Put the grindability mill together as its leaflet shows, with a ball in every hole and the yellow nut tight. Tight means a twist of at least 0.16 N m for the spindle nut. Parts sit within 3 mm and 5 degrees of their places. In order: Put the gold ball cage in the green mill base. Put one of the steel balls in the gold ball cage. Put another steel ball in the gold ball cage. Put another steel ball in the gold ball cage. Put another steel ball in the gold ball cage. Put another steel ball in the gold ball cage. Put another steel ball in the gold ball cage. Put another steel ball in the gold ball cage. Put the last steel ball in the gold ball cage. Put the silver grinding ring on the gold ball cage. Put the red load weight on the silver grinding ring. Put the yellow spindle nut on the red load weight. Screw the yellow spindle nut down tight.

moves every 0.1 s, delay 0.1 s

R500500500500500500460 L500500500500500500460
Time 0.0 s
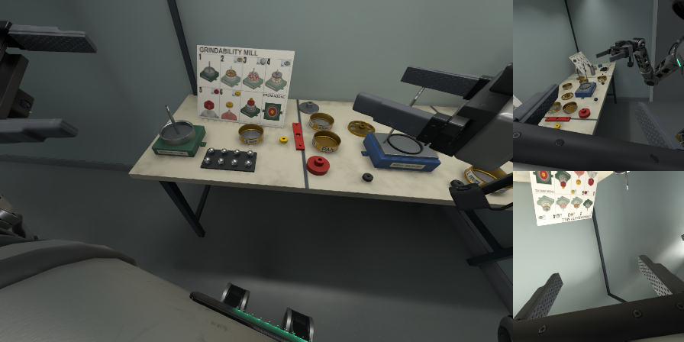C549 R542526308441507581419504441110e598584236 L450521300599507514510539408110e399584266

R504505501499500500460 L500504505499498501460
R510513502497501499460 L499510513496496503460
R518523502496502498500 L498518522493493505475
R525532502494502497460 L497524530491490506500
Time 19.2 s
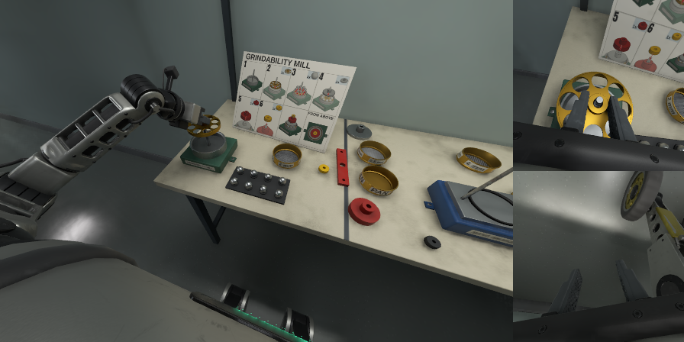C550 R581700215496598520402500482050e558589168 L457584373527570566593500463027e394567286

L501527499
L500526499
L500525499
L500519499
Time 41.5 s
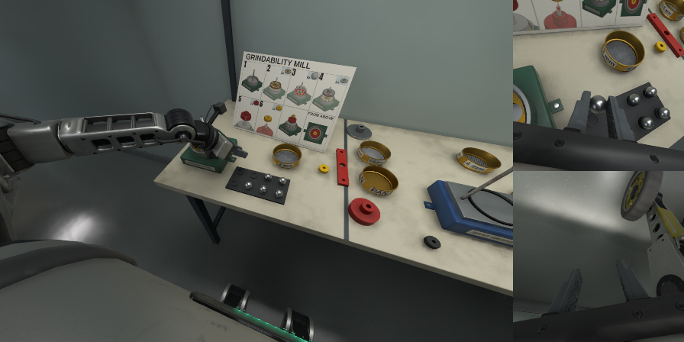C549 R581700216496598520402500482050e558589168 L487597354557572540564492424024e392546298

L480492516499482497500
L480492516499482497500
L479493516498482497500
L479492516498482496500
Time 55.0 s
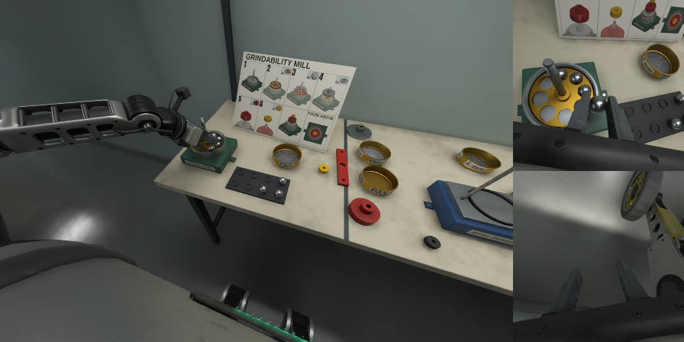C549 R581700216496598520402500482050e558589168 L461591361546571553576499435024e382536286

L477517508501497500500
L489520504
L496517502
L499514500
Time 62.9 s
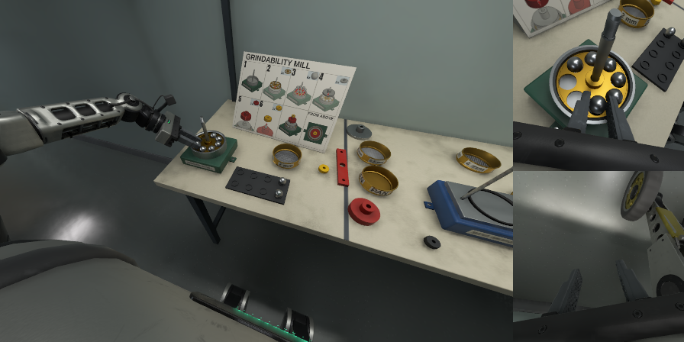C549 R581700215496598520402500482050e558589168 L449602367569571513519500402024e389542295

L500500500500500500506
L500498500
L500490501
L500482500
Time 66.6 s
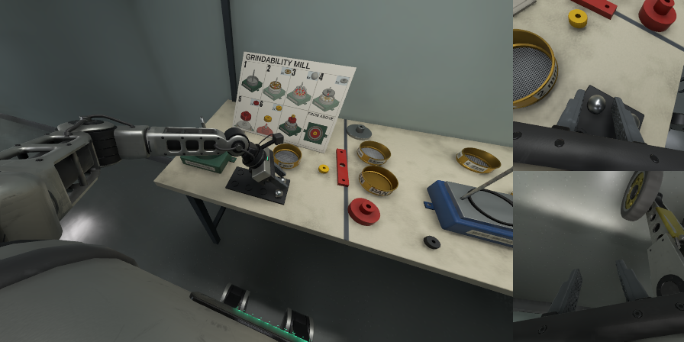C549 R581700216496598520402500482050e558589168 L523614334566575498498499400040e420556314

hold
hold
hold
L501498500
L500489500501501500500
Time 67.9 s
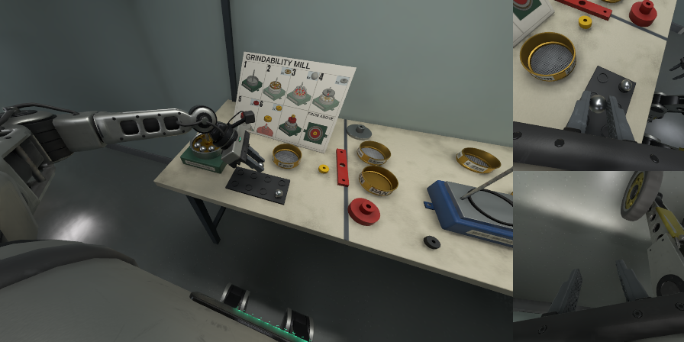C550 R581700215496598520402500482050e558589168 L499598339568573497491504401024e398546303

L448491508503505499500
L448491509502504499500
L448491509502504499500
L448491509503504499500
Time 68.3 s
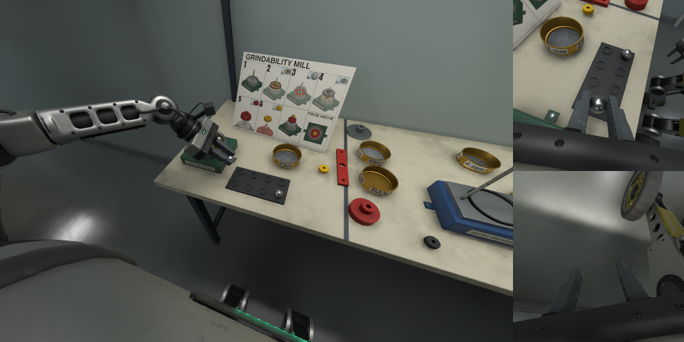C549 R581700216496598520402500482050e558589168 L476594343569572495484508402024e388540293

L448491509503504499500
L450491509502505499500
L453492512502505499500
L465494521503504498500
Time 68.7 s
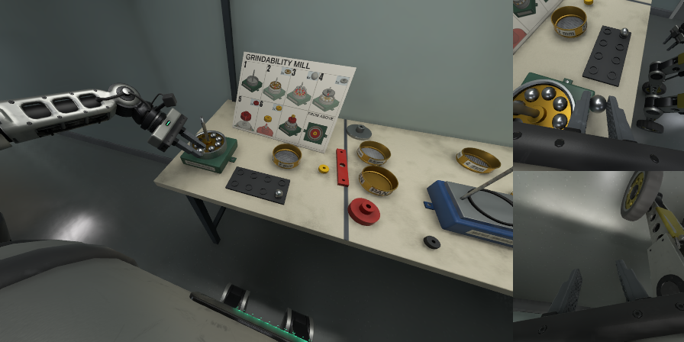C549 R581700216496598520402500482050e558589168 L453590347570571493478513403024e383536287

L480497530503504499500e511506517
L498501541502504499500e524512534
L511503548503504499500
L516505549503504500500
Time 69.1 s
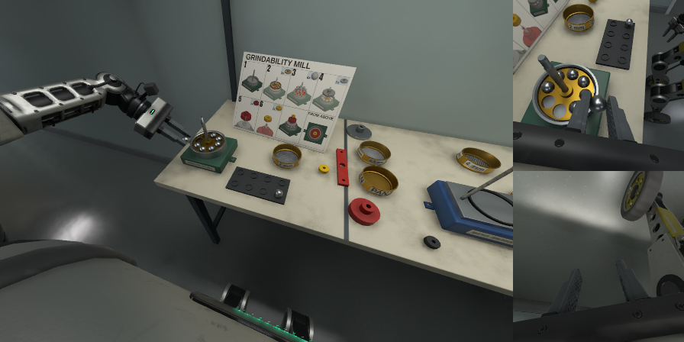C549 R581700216496598520402500482050e558589168 L447589362572569491472517405024e393541299

L516505545502503500500
L513511534502502500500
L509517521
L505519510
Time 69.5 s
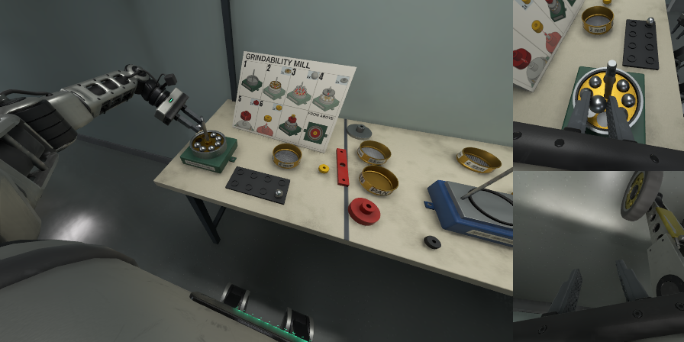C550 R581700215496598520402500482050e558589168 L452592378572569490468520407024e410545313

L502518503
L500515501
L500511500
L501506500
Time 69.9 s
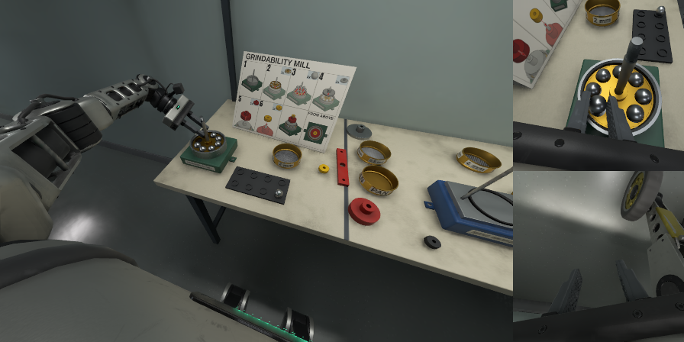C549 R581700215496598520402500482050e558589168 L453599380572569491468520407024e414548314

hold
hold
hold
L499500500500500500510
L499500500500500500506
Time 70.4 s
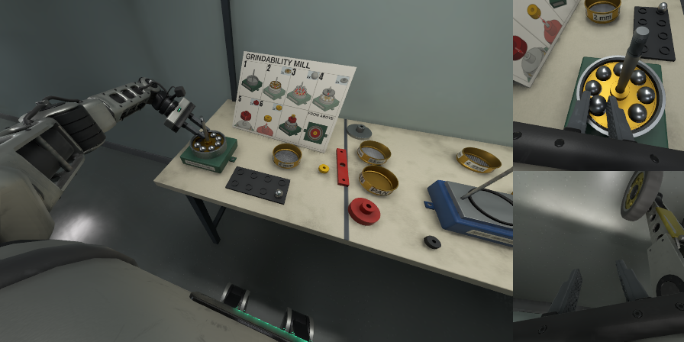C549 R581700216496598520402500482050e558589168 L453601380571569491468520407024e414548314

hold
hold
hold
hold
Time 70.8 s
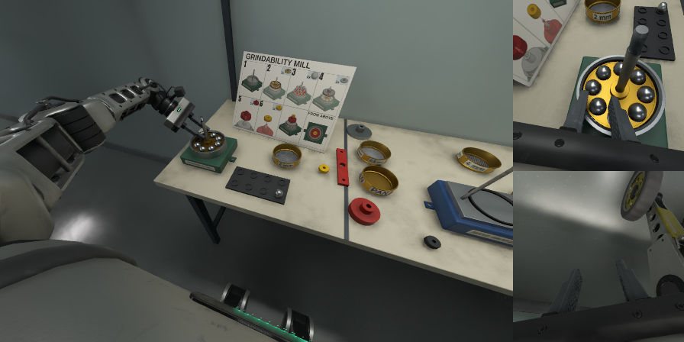C549 R581700216496598520402500482050e558589168 L453600380571569491468520407030e414548314

L500495500
L500486500
L495480501
L487481502499499500500
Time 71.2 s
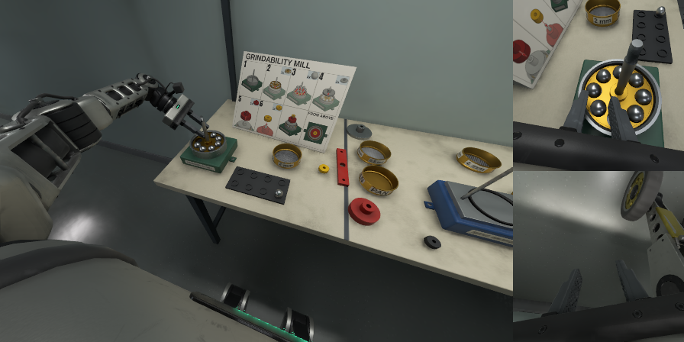C549 R581700216496598520402500482050e558589168 L452595380571569491468520407030e412546314

L481484500
L478488497499498501500
L484491489498498501500
L497494478498497501500
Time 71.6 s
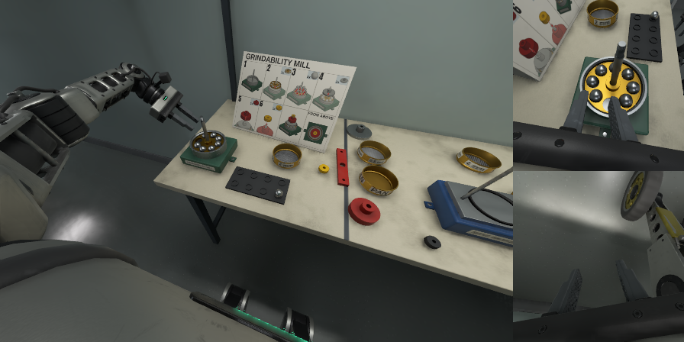C549 R581700215496598520402500482050e558589168 L444590378571570491471518406030e407543311

L507496469498497501500
L514497460498497501500
L520499455497497501500
L524499452497497501500
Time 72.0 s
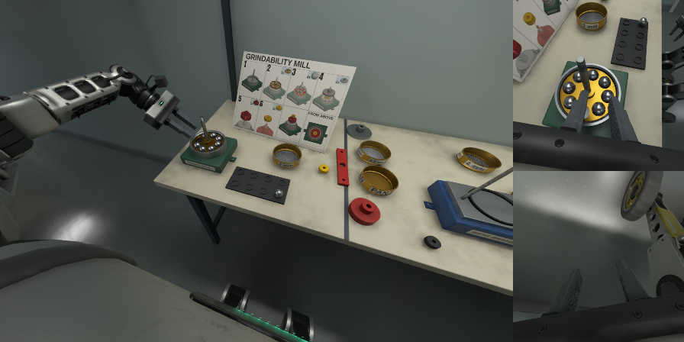C549 R581700216496598520402500482050e558589168 L450588362570571493475514404030e391540297

L526499452497497502500
L531502456497497502500
L538505463497497501500
L544508471497497501500
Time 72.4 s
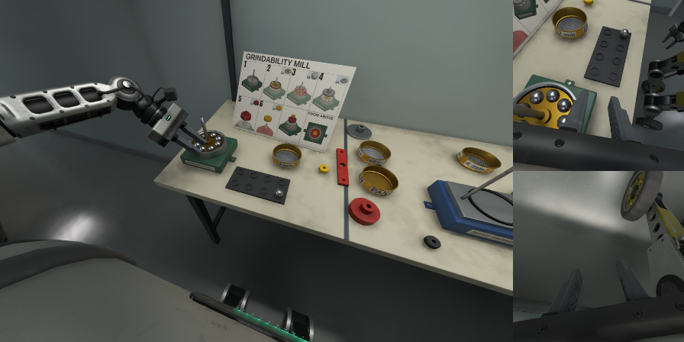C549 R581700216496598520402500482050e558589168 L463589343568573493479510403030e385537289

L548510478497496501500
L550511481498496501500e513507518
L550511482498497501510
L549510483498497502500
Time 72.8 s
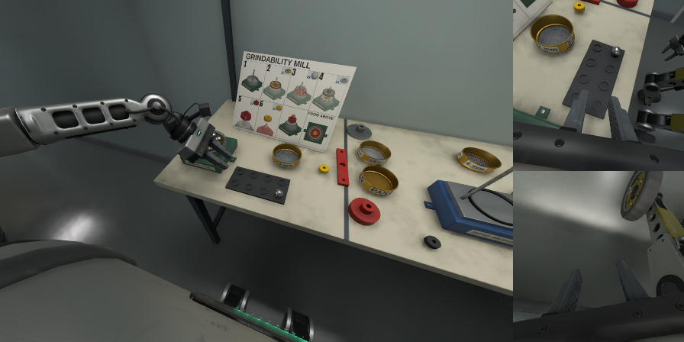C549 R581700216496598520402500482050e558589168 L485594334567574494485506401040e390540296

L549511483497497502500
L549511483497496501500
L548512483498496501500
L543514484498497501500
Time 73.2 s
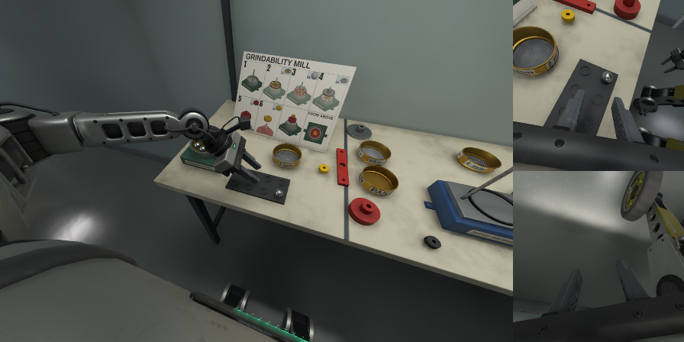C549 R581700216496598520402500482050e558589168 L506599326565576495489502401040e403547307

L535515487498497501500
L521516492498497501500
L510514497499498501500
L503508499
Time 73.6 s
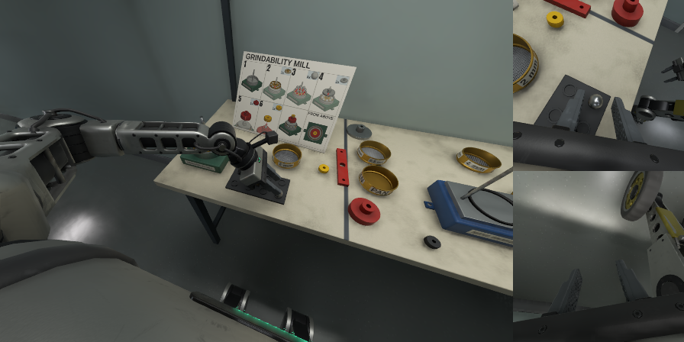C549 R581700216496598520402500482050e558589168 L517605323564576495493499400040e412552312

hold
hold
L502507500
L505514499
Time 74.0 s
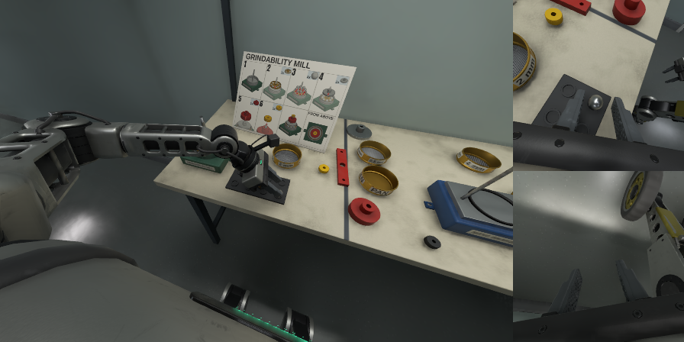C549 R581700216496598520402500482050e558589168 L517607322564577495493499400040e412553312

L505514499
L503511500
L501510500
L500508500
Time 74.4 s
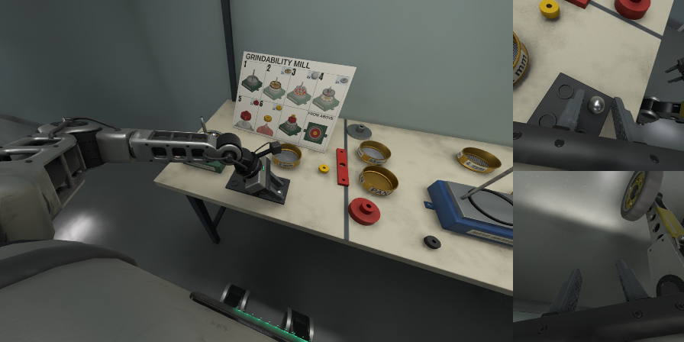C549 R581700216496598520402500482050e558589168 L519613322564577495493499400040e414556312

L500504500
hold
hold
L500500500500500500477
hold
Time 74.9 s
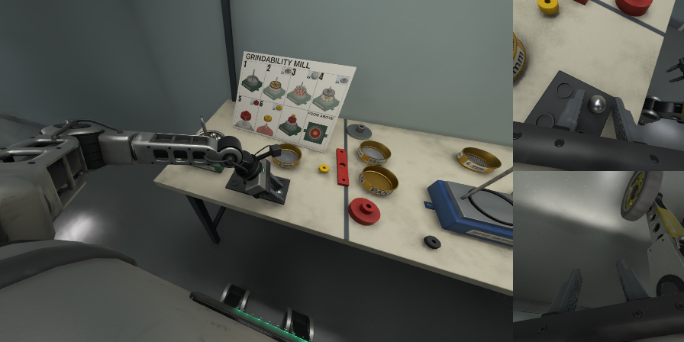C549 R581700216496598520402500482050e558589168 L519614322564577495493499400040e414556312

hold
hold
L500499500
L500490500
L498479501499500500500e495488502
